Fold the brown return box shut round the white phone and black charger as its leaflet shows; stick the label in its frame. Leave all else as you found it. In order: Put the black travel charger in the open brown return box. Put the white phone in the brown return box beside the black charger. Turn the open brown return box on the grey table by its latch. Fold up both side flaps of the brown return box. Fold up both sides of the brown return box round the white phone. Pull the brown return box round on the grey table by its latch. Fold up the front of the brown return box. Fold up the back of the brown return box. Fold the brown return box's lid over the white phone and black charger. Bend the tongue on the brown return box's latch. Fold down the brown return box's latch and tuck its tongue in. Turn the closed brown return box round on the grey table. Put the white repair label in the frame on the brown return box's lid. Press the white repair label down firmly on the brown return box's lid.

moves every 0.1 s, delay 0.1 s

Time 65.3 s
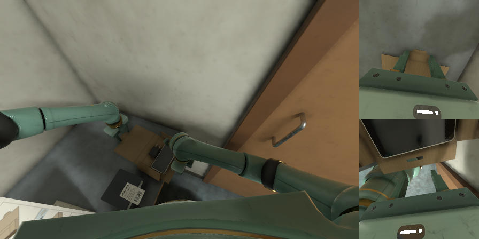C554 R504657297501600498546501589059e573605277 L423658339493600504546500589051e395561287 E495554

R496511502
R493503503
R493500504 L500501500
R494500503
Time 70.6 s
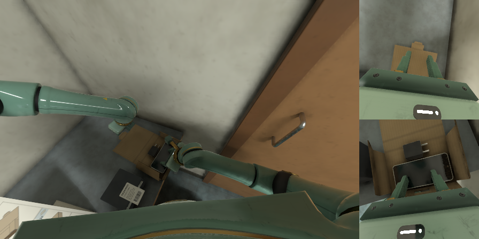C554 R484654308449582526546501589059e580608268 L430633335459589521546500589041e400544295 E495554

hold
L502499499500500500496
L499501501499500499513
R501501500 L492509505496500493500
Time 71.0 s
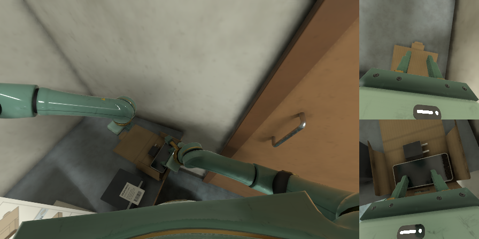C554 R484654308449582526546501589059e580608268 L430633335460589521546499589041e398545294 E495554

R501502500 L486516508493500488522
R502503499500500499500 L484518508491500485500
R502504499 L486518508492500485506
L489521507494500487500
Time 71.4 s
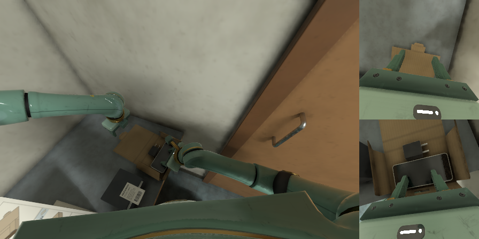C554 R484654308449582526546501589059e580608268 L425640338476597511546501589076e394548290 E495554

L492525506495500489500
L496527503496500492500
L498527501498500495500
L500521500499500497500
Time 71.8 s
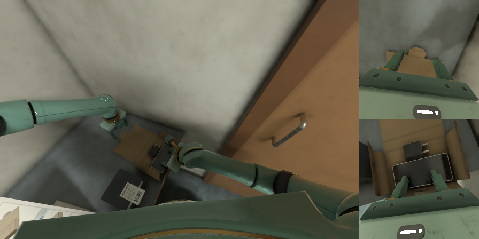C554 R484654308449582526546501589059e580608268 L422651340491600504546501589076e393556287 E495554

L500514500
L500510500
L500507500
L501504499
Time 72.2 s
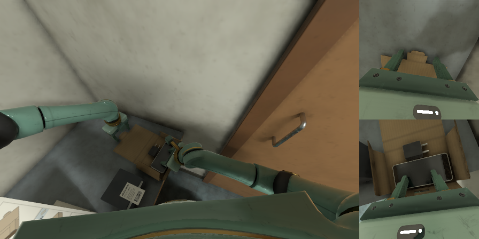C554 R484654308449582526546501589059e580608268 L422657340493600503546501589076e395561287 E495554

L502502499500500500486
L504501498
L505501497
hold
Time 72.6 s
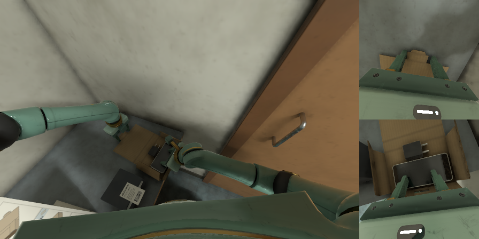C554 R484654308449582526546501589059e580608268 L423658340493600503546501589062e396562287 E495554

hold
L501499499500500500488
hold
hold
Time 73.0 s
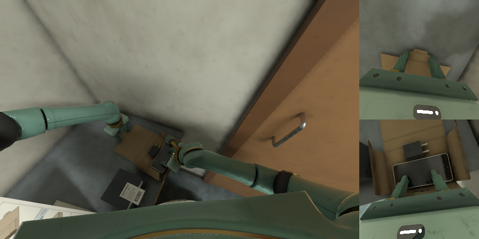C554 R484654308449582526546501589059e580608268 L423658339492600503546501589051e396562287 E495554

L501500500500501500490
L501500500500501500490
L501500500500500500490
L501497499501500501500
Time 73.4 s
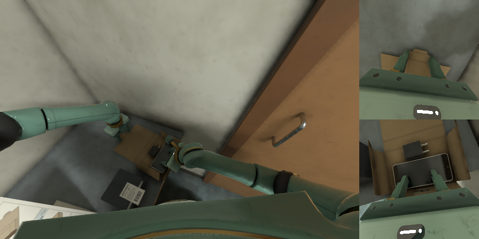C554 R484654308449582526546501589059e580608268 L423658339492600503546501589051e396562287 E495554

L501494499502500504500
L502490499503500505500
L502485498503500506500
R501504499 L504479498504500508500
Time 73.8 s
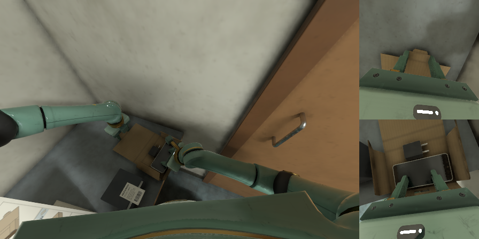C554 R484654308449582526546500589059e581608268 L424656339487599506546501589051e395560288 E495554

R501504499499500499500 L505475498505500510500
L508471497506501511500
L511468494506500512500e507478510
L515465491507500513500
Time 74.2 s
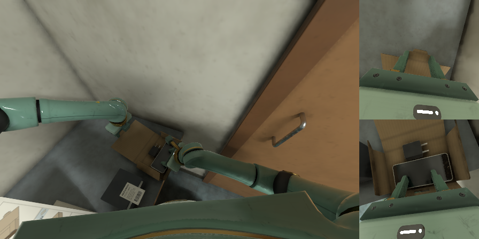C554 R485654308450582526546501589059e580608268 L425646338472595514546501589051e396554290 E495554

L519463489507501514500
L524464488507501515500
L527468487508501515500
L529471485508501516500
